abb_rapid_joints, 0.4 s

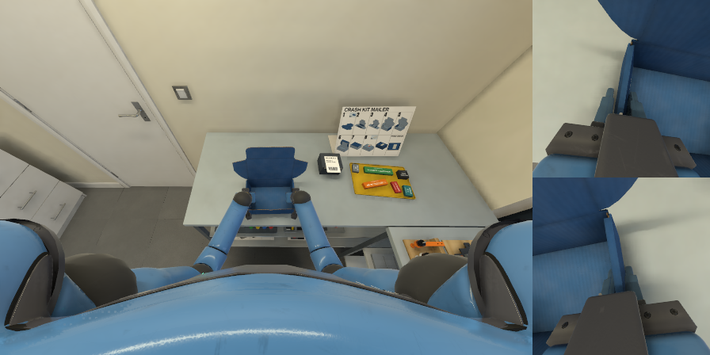R joints -11 0 83 -6 -54 12, 526 -144 27, 49 2 -87, 2 -100 -1, 17. L joints -19 0 84 -13 -56 25, 522 102 38, 51 1 -86, 2 -100 0, 27. Torso joints 845. Base. Head 0 58. Camera 95 0 907, 53 0 -85, 0 -100 0
T_ROB_R: MoveAbsJ [-11.3,-0.4,83.5,-5.6,-54.2,12.3], vmax, fine, tool0;
T_ROB_R: g_MoveTo 17.0;
T_ROB_L: MoveAbsJ [-19.4,0.0,84.4,-12.6,-55.9,25.3], vmax, fine, tool0;
T_ROB_L: g_MoveTo 27.4;
Set_torso [845.3];
Set_base [0.0,0.0,0.0];
Set_head [0.0,58.0];

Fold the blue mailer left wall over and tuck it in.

T_ROB_R: MoveAbsJ [-11.3,-0.3,80.8,-6.3,-50.6,13.1], vmax, fine, tool0;
T_ROB_R: g_MoveTo 16.9;
T_ROB_L: MoveAbsJ [-19.4,1.0,81.2,-13.1,-53.9,25.8], vmax, fine, tool0;
T_ROB_L: g_MoveTo 14.2;
Set_torso [844.4];
